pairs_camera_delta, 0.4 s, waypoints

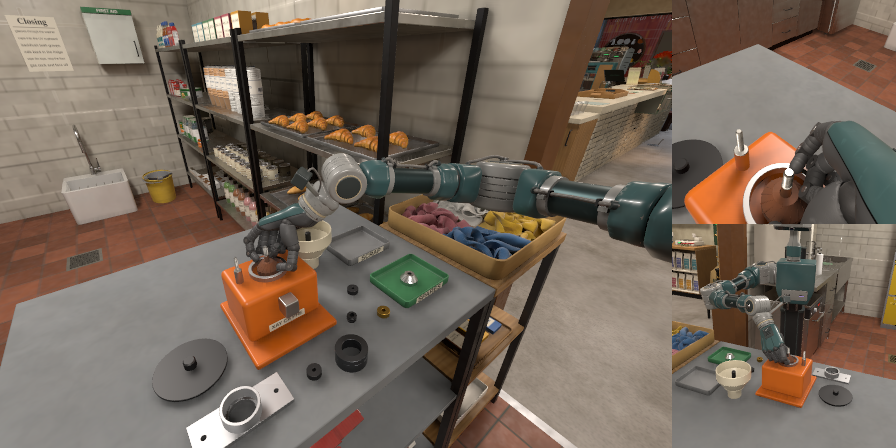R -130 84 570, -23 97 1, -88 -22 43, 28, tips 17 17 107, 16 77 107, 6 44 74, -10 40 66, -22 39 59. Base. Camera 467, -1 -88 -48

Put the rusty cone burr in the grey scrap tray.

position x=-1 y=+11 z=+5 rotation rx=+0.7 ry=+1.1 rz=-0.5 grip=-23 thumb thumb_x=-1 thumb_y=+9 thumb_z=+0 index index_x=+0 index_y=-7 index_z=-1 middle middle_x=+0 middle_y=+0 middle_z=+0 ring ring_x=+0 ring_y=+0 ring_z=+0 little little_x=+0 little_y=+1 little_z=-1 | base forward=+0 left=+0 turn_left=+0.0
